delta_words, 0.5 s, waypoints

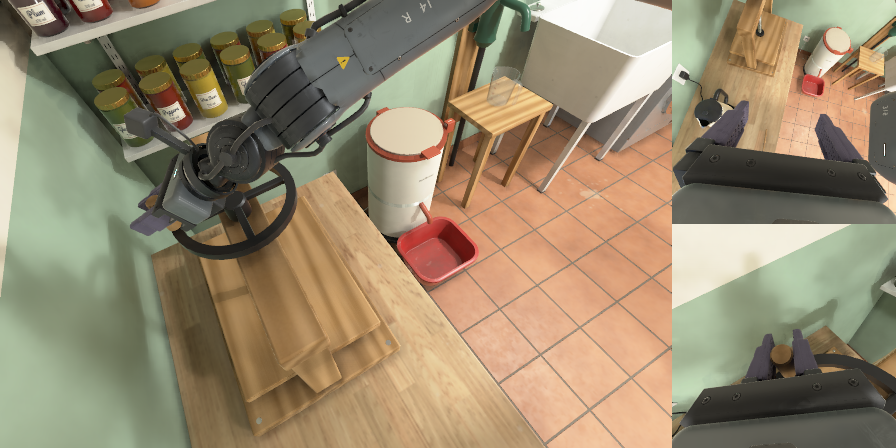R -304 343 275, -86 50 -4, -5 0 100, 26. L 288 110 -145, -29 77 57, 84 -7 53, 94. Camera 1636, -8 81 57, 100 10 0

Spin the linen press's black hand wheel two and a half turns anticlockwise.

R right 58 near 48 ccw 3 tipright 2 close 2
